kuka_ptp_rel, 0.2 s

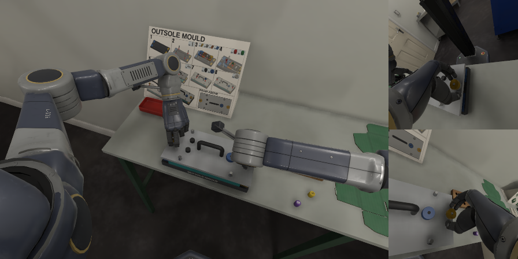R joints 14 81 -101 102 44 -97 113, 461 -34 76, 0 0 -100, 92 -40 0, 38, tips 15 20 124, 24 73 125, 6 73 125, -10 40 63, -21 40 56. L joints 39 84 -99 62 119 -101 -125, 461 235 77, 0 0 -100, 85 53 0, 38, tips 15 -20 124, 24 -72 125, 6 -73 125, -10 -40 62, -22 -40 56. Torso joints 568. Base. Camera 107 27 605, 60 22 -77, 34 -94 0

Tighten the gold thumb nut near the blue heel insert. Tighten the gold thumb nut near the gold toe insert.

R: PTP_REL {A1 -0.01, A2 0.05, A3 0.05, A4 0.00, A5 0.06, A6 -0.03, A7 -0.03}
R: GRIP(38.3)
R: SET_little({little_x -0.6, little_y 0.1, little_z 0.9})
L: PTP_REL {A1 0.15, A2 -1.00, A3 1.77, A4 0.00, A5 -1.63, A6 -0.97, A7 0.52}
L: SET_ring({ring_x 0.1, ring_y 0.0, ring_z 1.2})
L: SET_little({little_x -0.2, little_y 0.1, little_z 1.2})
